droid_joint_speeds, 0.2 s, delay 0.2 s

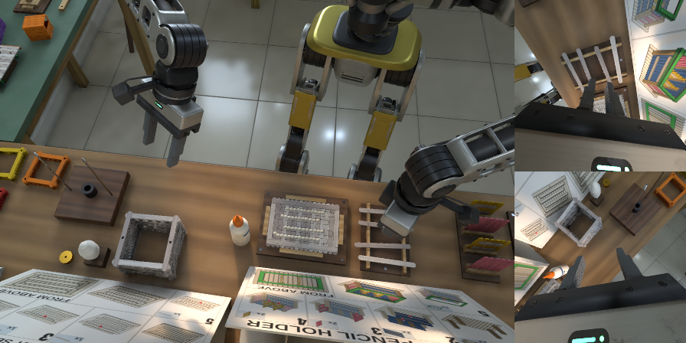R joints 113 53 -109 107 -103 81 -103, 509 -284 201, 39 -21 -89, -41 -91 4, 58. L joints 106 34 -117 95 -78 71 -53, 472 159 99, 0 0 -100, 95 -32 1, 18. Torso joints 379. Base. Camera 809 28 807, -45 -19 -87, -34 94 -3

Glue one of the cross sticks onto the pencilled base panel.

[0.00, 0.01, 0.00, 0.00, 0.00, -0.01, -0.01, 0.47, -0.12, -0.15, -0.02, -0.34, 0.05, -0.03, 0.52, 0.83, 0.000, 0.000, 0.000, 0.00]
